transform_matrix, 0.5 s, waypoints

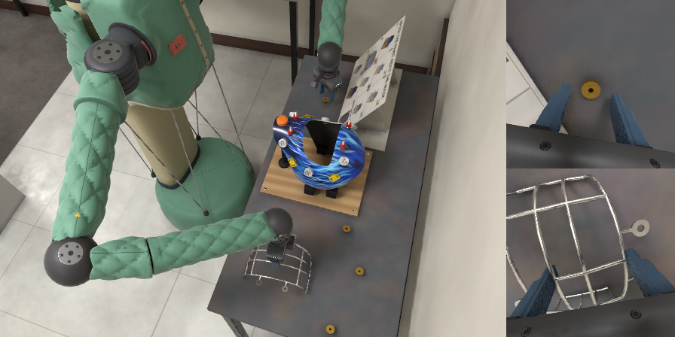R 646 -417 802, 0 1 -100, -18 98 1, 83. L 548 259 762, 0 0 -100, -87 50 0, 48. Base. Camera 880 -822 2044, -30 44 -85, 90 43 -10
right matrix: -0.983 -0.181 -0.002 0.646 -0.181 0.983 0.007 -0.417 0.001 0.007 -1.000 0.802; gripper: 0.083
left matrix: -0.501 -0.866 -0.001 0.548 -0.866 0.501 0.001 0.259 0.000 0.001 -1.000 0.762; gripper: 0.048
base: 0.000 0.000 0.000

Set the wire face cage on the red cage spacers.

right matrix: -0.908 -0.419 0.003 0.646 -0.419 0.908 0.003 -0.412 -0.004 0.001 -1.000 0.892; gripper: 0.073
left matrix: -0.501 -0.866 -0.001 0.548 -0.866 0.501 -0.001 0.259 0.001 0.000 -1.000 0.762
